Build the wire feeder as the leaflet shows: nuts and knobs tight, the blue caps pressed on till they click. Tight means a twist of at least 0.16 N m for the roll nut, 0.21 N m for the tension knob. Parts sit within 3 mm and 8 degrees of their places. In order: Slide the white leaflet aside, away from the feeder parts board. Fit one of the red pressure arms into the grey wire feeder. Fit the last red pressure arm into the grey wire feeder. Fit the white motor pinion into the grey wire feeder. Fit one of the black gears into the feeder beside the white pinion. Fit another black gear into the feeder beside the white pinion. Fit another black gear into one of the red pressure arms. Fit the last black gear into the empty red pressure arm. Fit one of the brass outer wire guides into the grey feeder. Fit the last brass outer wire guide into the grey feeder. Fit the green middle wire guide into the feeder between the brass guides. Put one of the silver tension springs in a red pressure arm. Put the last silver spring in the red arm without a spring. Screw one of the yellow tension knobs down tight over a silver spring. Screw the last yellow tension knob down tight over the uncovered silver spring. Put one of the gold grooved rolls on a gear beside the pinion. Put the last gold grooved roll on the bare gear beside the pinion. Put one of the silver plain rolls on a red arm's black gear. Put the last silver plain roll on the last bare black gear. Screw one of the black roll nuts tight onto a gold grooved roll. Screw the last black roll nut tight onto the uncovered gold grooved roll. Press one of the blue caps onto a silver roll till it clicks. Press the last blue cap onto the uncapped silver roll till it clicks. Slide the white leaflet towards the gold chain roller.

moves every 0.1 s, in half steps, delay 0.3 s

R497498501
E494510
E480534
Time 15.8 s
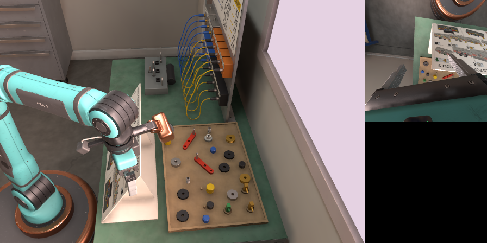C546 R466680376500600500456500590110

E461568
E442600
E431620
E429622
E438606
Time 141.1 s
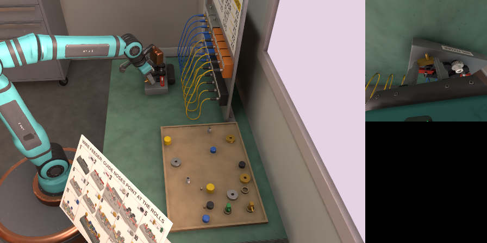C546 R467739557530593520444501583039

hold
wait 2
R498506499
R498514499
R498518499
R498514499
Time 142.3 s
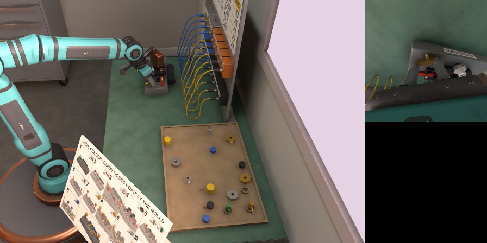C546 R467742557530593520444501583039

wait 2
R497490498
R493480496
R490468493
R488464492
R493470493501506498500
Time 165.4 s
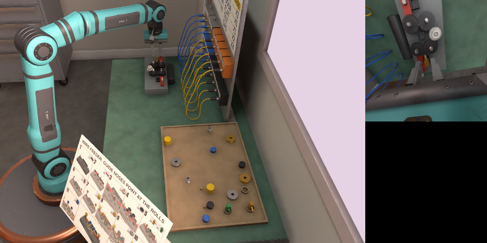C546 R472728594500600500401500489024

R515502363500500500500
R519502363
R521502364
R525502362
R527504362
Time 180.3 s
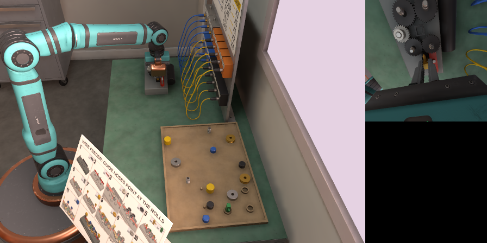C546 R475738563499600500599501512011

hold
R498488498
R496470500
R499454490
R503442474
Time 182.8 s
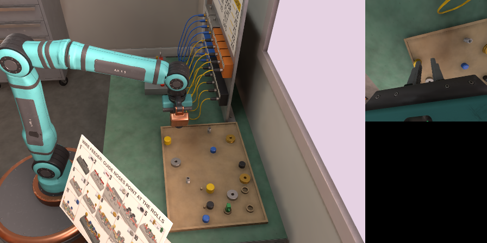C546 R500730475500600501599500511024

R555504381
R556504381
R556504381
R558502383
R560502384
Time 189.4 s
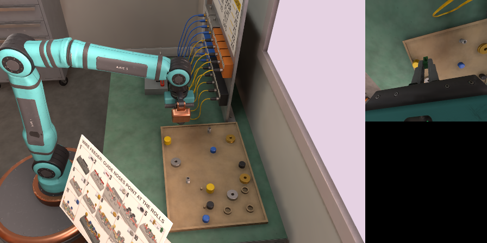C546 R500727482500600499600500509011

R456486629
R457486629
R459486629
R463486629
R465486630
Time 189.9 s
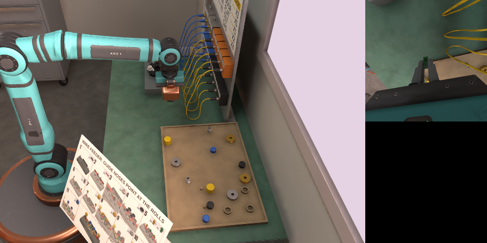C546 R491725510501600499600499508011

R465486630
R467488632
R469488632
R471488632
R471486632
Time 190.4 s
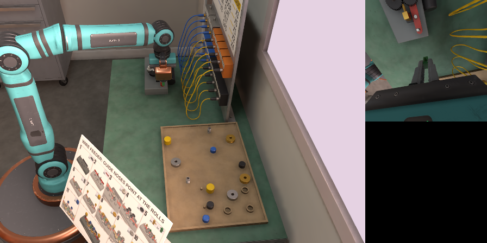C546 R483722538501600499600499508011

R471488630
R476496624
R479508613
R487530583
R492548551
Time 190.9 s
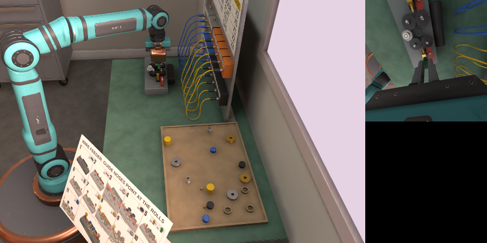C546 R476720567501600499600500508011

R496552524
R499544508
R500526502
R500510498
hold
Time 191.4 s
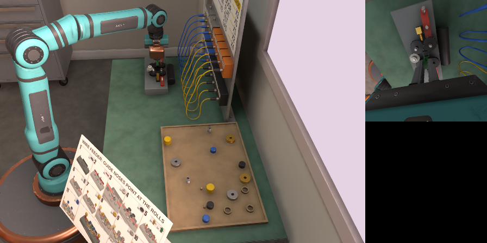C546 R474728581500600500600500508011

hold
hold
hold
hold
R500498498
R500498496
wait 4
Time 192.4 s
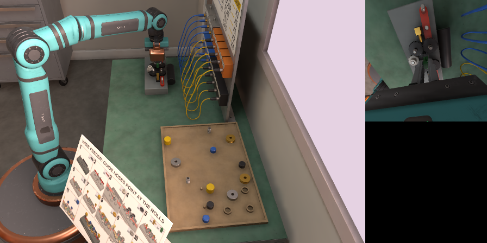C546 R474731581500600500600500508011

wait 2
R498510498
R496522498500498500500
R496528498
R496524500
R498520500
R498518498
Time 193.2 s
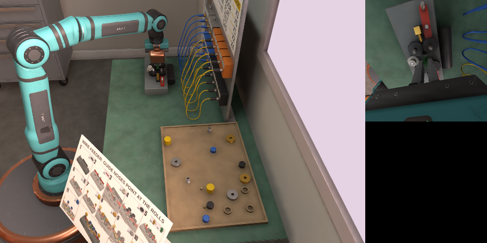C546 R474733581500600500600500509011

hold
hold
hold
R498498500500498500510
R498498500500498500508
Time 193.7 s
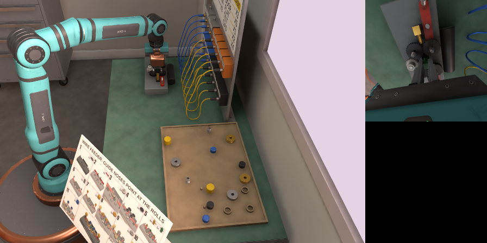C546 R474738581500600500600500509011

hold
R500498498
R500494498
R500480498
R498462496
R502446482
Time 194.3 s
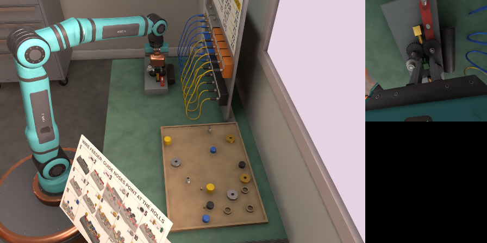C546 R474738581500600500599500510019

R506442462500500500508
R515454429500498500500
R522472400500496500500
R527490378500492500500
R527498370500490500500
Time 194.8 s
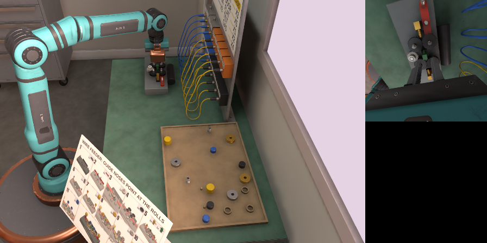C546 R475729578500600500599500510027

R526502368500490500500
R527504368500490500500
R529504369498488500500
R529504369498488500500
R529504369498488498500
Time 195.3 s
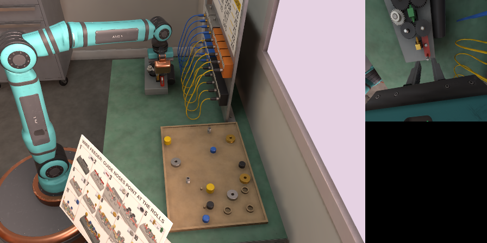C546 R481727551500600501599500516027

R528504369498488498500
R526504369498488500500
R527504369498488500500
R527504369498488499500
R528504369498488499500
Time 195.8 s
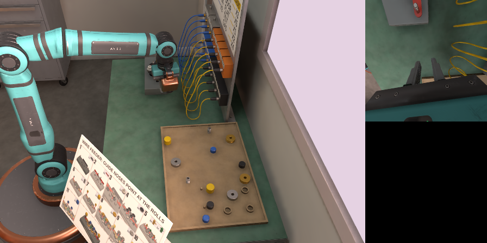C546 R487729523500600501597500525027

R528506368498488499500
R529506368498488499500
R529504368498488499500
R527504369498488499500
R528504369498488499500
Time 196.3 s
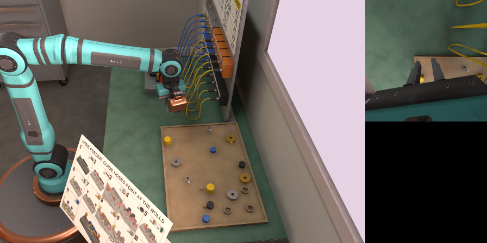C546 R494730494500600501594500534027

R528504371498488499500
R526504370498488499500
R527504369498488499500
R528504369496488498500
R527504370496490498500
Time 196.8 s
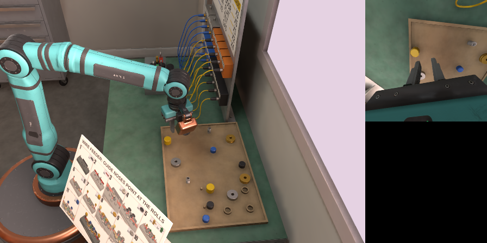C546 R500731465500600501590500543027

R528506370498490499500
R528508374497490501500
R525516388
R520522407497494501500
R512528437
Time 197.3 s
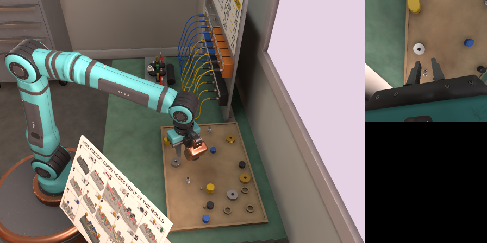C546 R506733437500600501587499550027

R507530462
R502522485
hold
hold
hold
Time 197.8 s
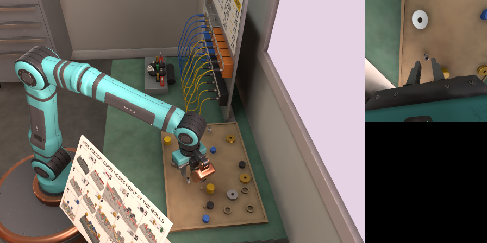C546 R510738420500600500585500553027

hold
hold
hold
R496496502
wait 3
R499514502
R499528502
R499540502
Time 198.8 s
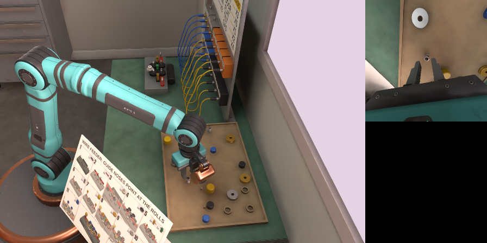C546 R510739420500600500585500553027

R500538500
R499532502
R497524501
R497512501
hold
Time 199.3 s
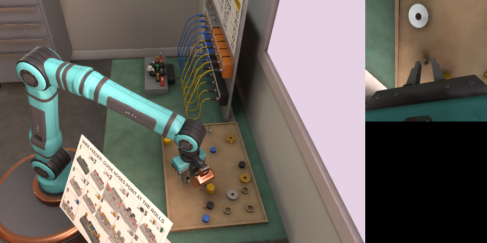C546 R511746420500600500585500553027

hold
R497496501501500498473
hold
hold
hold
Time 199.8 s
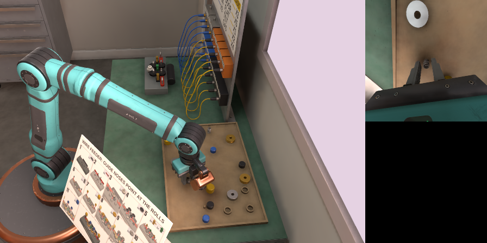C546 R511749420500600500585500553027

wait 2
R499480502
R497460508
R492442532
R484438563
R476448596500502500500
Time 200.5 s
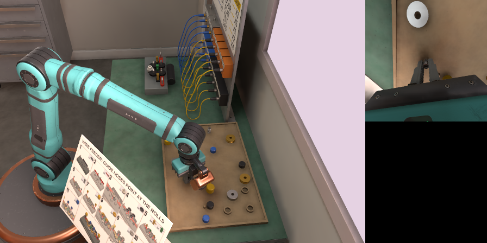C546 R511747420500600500585500553014

R472460617
R470472628
R471476632500502500500
R468478633
R468478633502502501500
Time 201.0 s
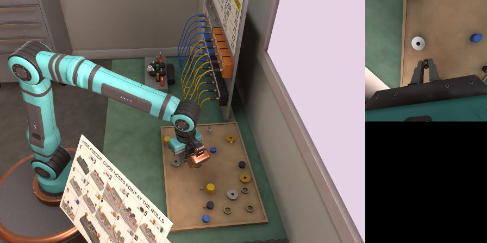C546 R507737437500600500585500552014

R469478633
R469478633502502501500
R470478633
R468478632
R469478632503502499500
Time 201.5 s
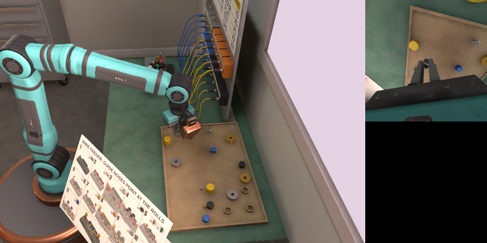C546 R501732466500600499586500551014

R468478634
R470478635
R469478634502502501500
R470478633
R470478633
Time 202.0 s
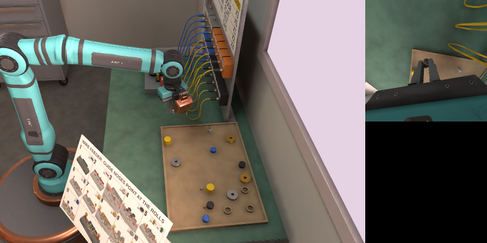C546 R494728495500600500587500550014

R471478633502502501500
R470478635
R470480635502502501500
R471482630503502499500
R474490618
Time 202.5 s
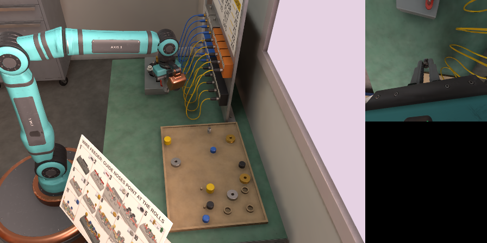C546 R488724525500600499587500549014

R477502601
R483516573
R490524544
R494520519
hold
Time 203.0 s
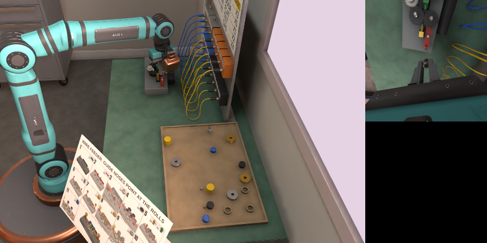C546 R482722551500600500588500548014

hold
hold
hold
hold
R499498497
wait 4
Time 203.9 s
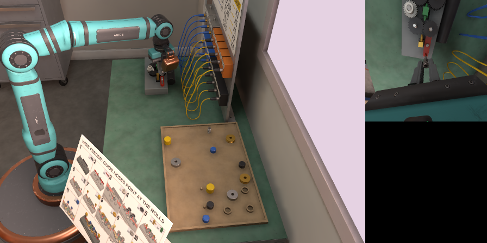C546 R481725555500600500588500548014

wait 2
R499508497
R497516496
R497520496
R496518498
R498524499
R498532499
